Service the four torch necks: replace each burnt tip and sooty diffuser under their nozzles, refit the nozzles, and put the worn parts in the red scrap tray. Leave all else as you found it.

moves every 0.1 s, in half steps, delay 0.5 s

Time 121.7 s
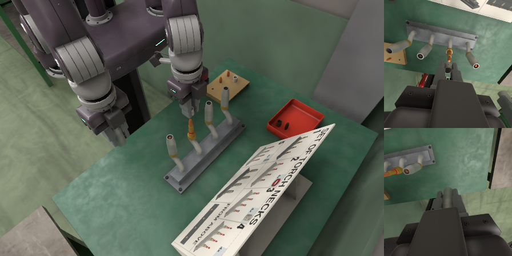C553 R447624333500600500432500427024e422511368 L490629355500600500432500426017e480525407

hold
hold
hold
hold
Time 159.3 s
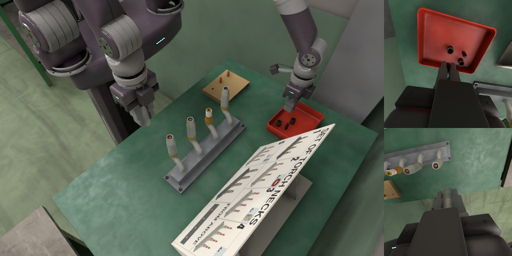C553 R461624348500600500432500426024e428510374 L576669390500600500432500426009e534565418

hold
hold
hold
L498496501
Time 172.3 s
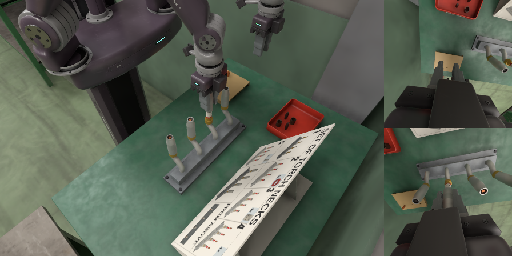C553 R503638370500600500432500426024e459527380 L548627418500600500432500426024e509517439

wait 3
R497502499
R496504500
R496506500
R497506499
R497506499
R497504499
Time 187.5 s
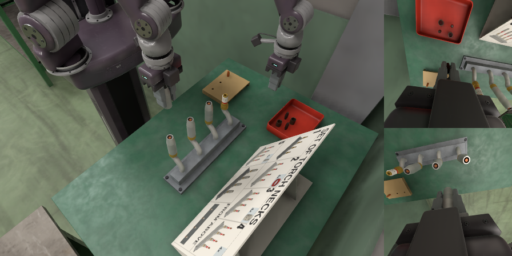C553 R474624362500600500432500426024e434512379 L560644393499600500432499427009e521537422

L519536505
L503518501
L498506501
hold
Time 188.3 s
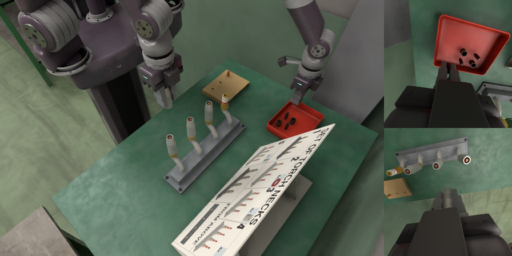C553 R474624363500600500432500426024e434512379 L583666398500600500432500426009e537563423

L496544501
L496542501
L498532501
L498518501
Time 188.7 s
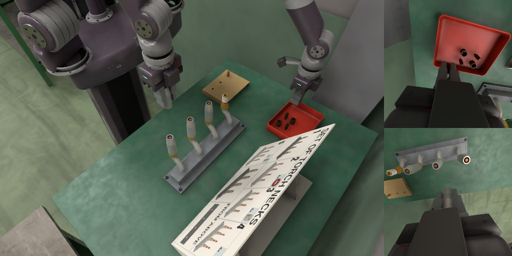C553 R474624362500600500432500426024e434512379 L583668397500600500432500426009e537565423

L497506499500500500515
L497500499
hold
hold
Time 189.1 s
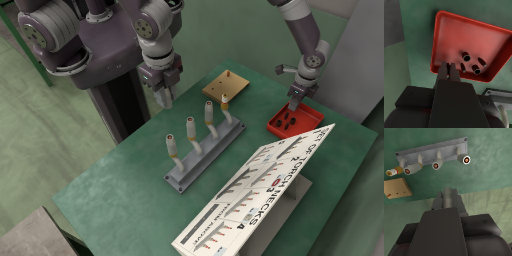C553 R474624362500600500432500426024e434512379 L583675398500600500432500426009e538571422

L498494501
L496484501
L496468501
L495448504
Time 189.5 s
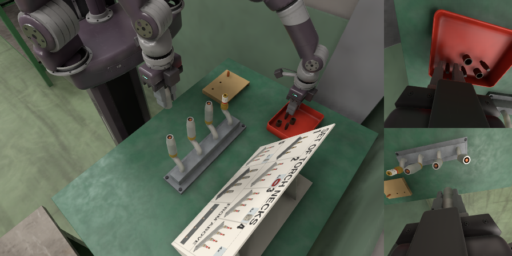C553 R474624362500600500432500426024e434512379 L583678397500600500432500426024e538574422

L490436508
L475448523
L455468539
L435486558
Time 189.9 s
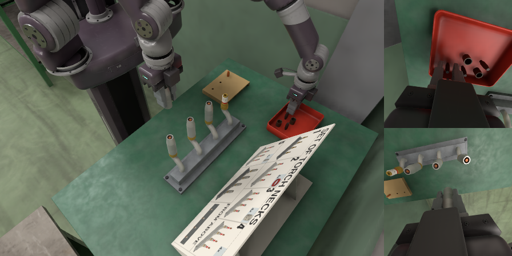C553 R474624362500600500432500426024e434512379 L583677397500600500432500426024e538572422

L423494572
L417496578
L413496580
Re498500501 L413498578e490458530
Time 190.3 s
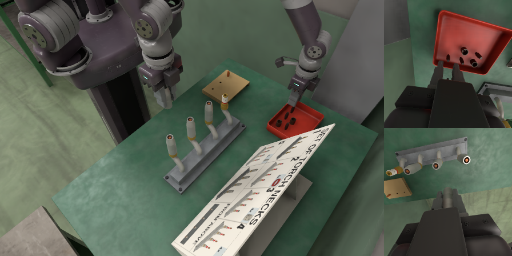C553 R474624362500600500432500426024e434512379 L581667399501600499432500426024e536561424

L413498578
L415498579
L415500579
L418498576
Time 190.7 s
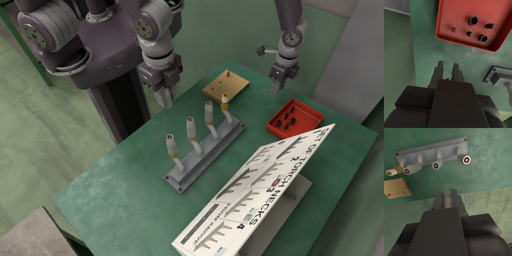C553 R474624362500600500432500426024e434512379 L564665415501600499432500426024e531546431

Re498500501 L421498571e502488538
L430502562
L448508547
L468516528501500502500
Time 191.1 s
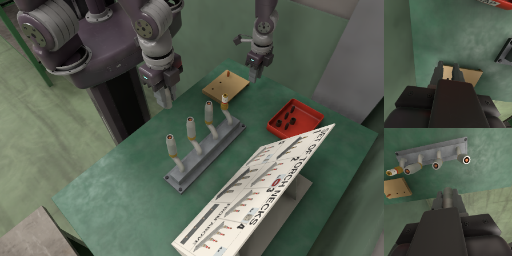C553 R474624362500600500432500426024e434512379 L547665431501600500432500426024e529540439

L484518513
L493512505
hold
L497498499
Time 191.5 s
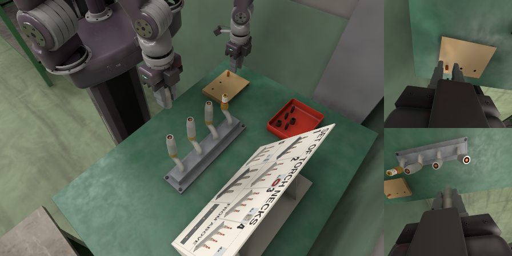C553 R474624363500600500432500426024e434512379 L532666445501600500432500426024e530539446

hold
L497500499
L496510500
L494520500
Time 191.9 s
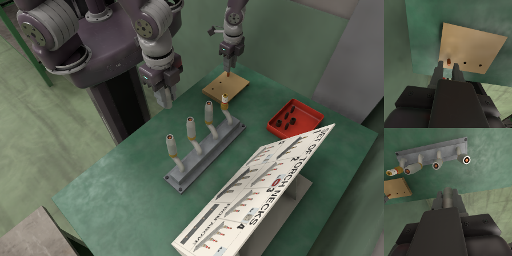C553 R474624362500600500432500426024e434512379 L529669448500600500432500426024e531542447

L496528500
L497530499
L498524501
L498514501
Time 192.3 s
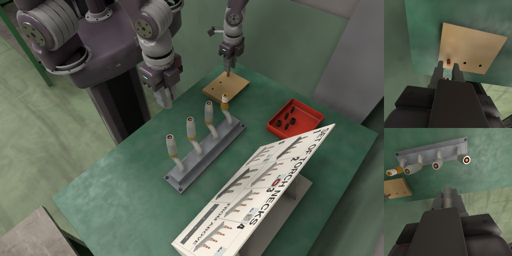C553 R474624362500600500432500426024e434512379 L529669448500600500432500426024e531542447

L496506501
hold
hold
L497498499500500500482
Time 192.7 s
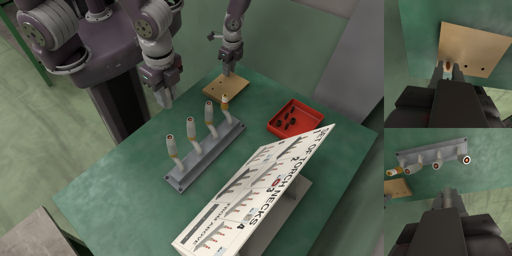C553 R474624362500600500432500426024e434512379 L528675447500600500432500426024e534548446

hold
hold
L498498501
hold
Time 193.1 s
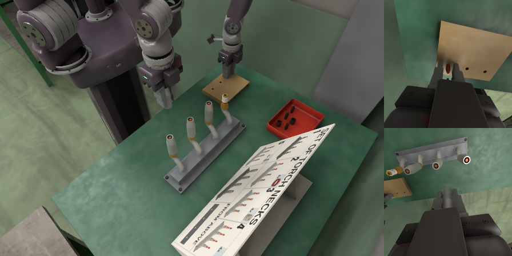C553 R474624363500600500432500426024e434512379 L528677448500600500432500426024e535550446

hold
hold
hold
L498492501
L498484501
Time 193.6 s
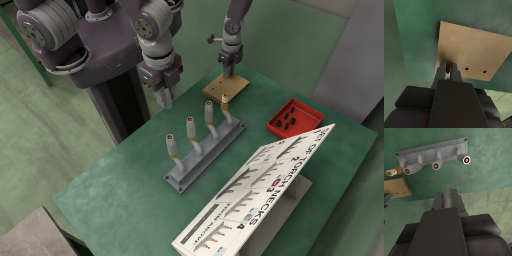C553 R474624362500600500432500426024e434512379 L528677447500600500432500426009e535550446

L498464501
L497444497
L495422483
L491408462
L486410439
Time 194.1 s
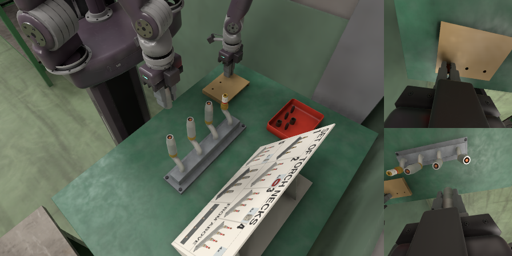C553 R474624362500600500432500426024e434512379 L529676447500600500432500426009e534549446

L482418423
L482424417500500500500
L481426415
L482424412
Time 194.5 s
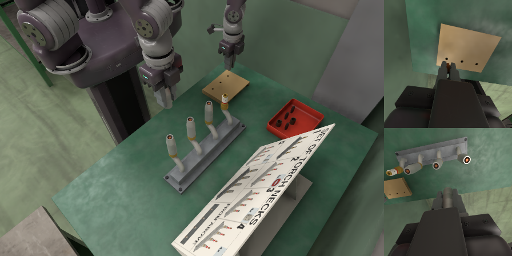C553 R474624363500600500432500426024e434512379 L528663445500600500432500426009e529539446

L483424410
L483428408
L482434406
L481444404
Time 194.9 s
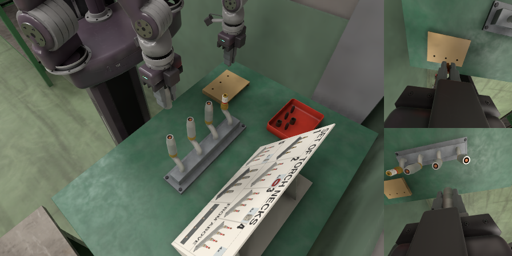C553 R474624362500600500432500426024e434512379 L525644427501600500432501426009e509520436

L480456402
L481480410
L484502422
L488528442
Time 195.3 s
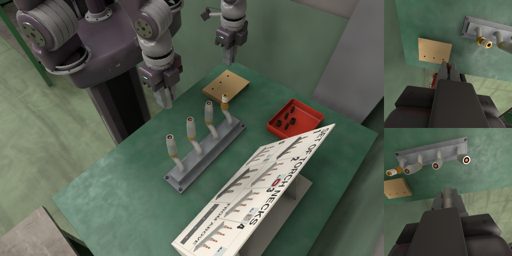C553 R474624362500600500432500426024e434512379 L522630408501600500432501426009e497512433

L492548464
L493552483
L496544495
L497530499
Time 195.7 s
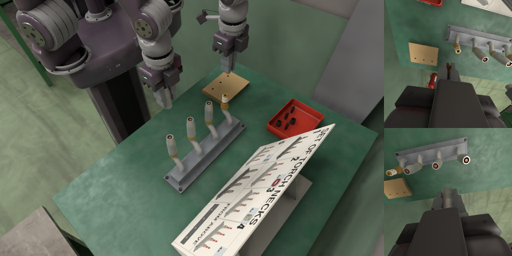C553 R474624362500600500432500426024e434512379 L518625389500600500432500426009e493513425

L498518501
L498508501
hold
hold
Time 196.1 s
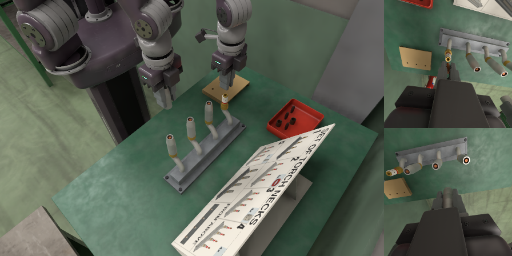C553 R474624362500600500432500426024e434512379 L517634384500600500432500427009e496520418

hold
L499500503
L499504503
L499506503
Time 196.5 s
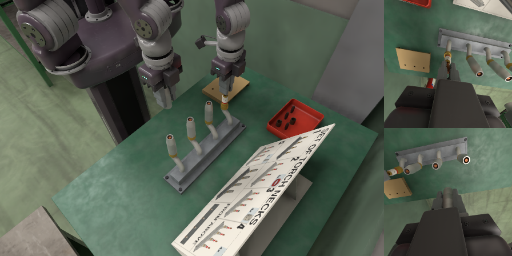C553 R474624362500600500432500426024e434512379 L517637384500600499432499426009e497521416

L499508503
L499508503
L499508503
L498508501
L498508501
L498506501
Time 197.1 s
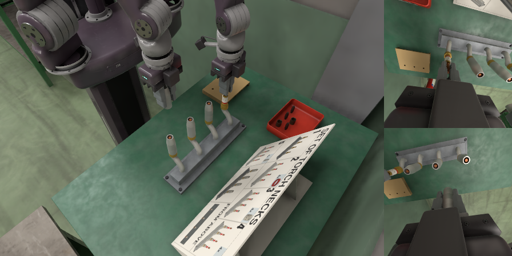C553 R474624362500600500432500426024e434512379 L517638384500600499432499427009e497522416

hold
L499502503
hold
hold
